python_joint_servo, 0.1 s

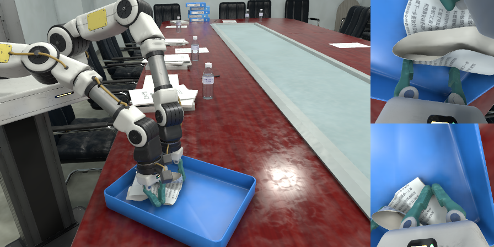R joints -52 89 -43 48 -134 -45 17, 552 114 20, 25 -3 -97, 4 -100 4, 0. L joints 25 65 22 92 -31 29 -50, 488 211 19, 3 -10 -99, -89 -46 2, 72. Torso joints 686. Camera 1015 -258 535, -62 65 -44, 72 69 -2
right.servo_j([-0.908, 1.551, -0.750, 0.844, -2.331, -0.777, 0.299])
right.gripper.move(0.000)
left.servo_j([0.441, 1.131, 0.391, 1.601, -0.534, 0.499, -0.877])
left.gripper.move(0.072)
torso.move(0.686)

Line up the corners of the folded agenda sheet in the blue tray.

right.servo_j([-0.903, 1.559, -0.749, 0.833, -2.330, -0.781, 0.305])
left.servo_j([0.525, 1.208, 0.486, 1.478, -0.463, 0.692, -0.985])
